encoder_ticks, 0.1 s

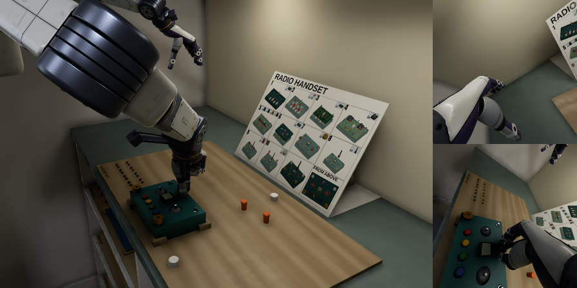R joints 39 74 -81 111 78 -23 -26, 389 -272 69, 0 0 -100, 54 84 0, 12, tips 15 33 124, 24 59 125, 6 59 125, -10 42 56, -22 42 51. L joints 94 37 -107 90 -122 56 -114, 664 167 269, 0 0 -100, -100 1 0, 96, tips 15 12 123, 21 -106 124, 4 -106 125, -13 -106 122, -28 -104 102. Torso joints 887. Base. Camera 21 -934 509, 53 75 -39, 82 -58 0
2491,2885,1122,3312,2932,1785,1747,12,15,33,124,24,59,125,6,59,125,-10,42,56,-22,42,51,3116,2470,835,3071,664,2685,754,96,15,12,123,21,-106,124,4,-106,125,-13,-106,122,-28,-104,102,887,0,0,2048

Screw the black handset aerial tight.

2496,2882,1120,3306,2963,1778,1706,0,15,34,124,24,59,125,6,59,125,-11,42,56,-22,42,51,3116,2470,835,3071,665,2685,753,96,15,12,123,21,-106,124,4,-106,125,-13,-106,122,-28,-104,102,887,0,0,2048
